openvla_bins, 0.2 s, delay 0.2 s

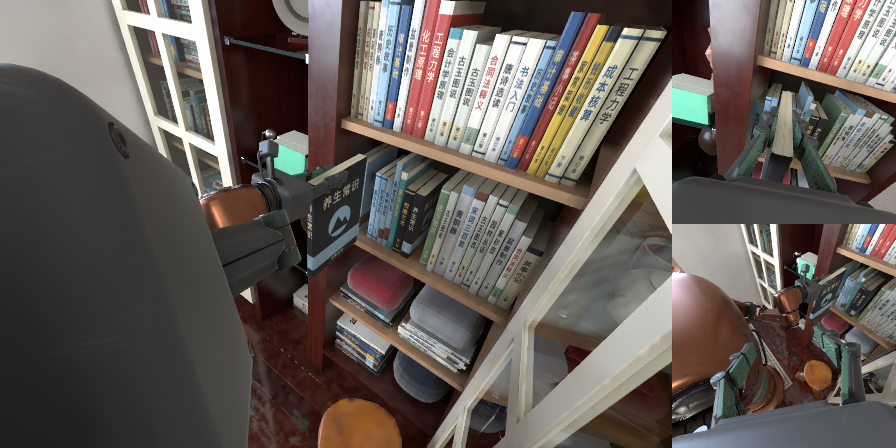R -102 29 194, -23 2 97, 92 -31 23, 100. L -5 -102 655, 60 -34 73, 79 42 -45, 21. Camera 1421, 6 -79 -61

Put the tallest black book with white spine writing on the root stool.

128 128 128 128 128 128 186 133 160 131 128 138 136 0
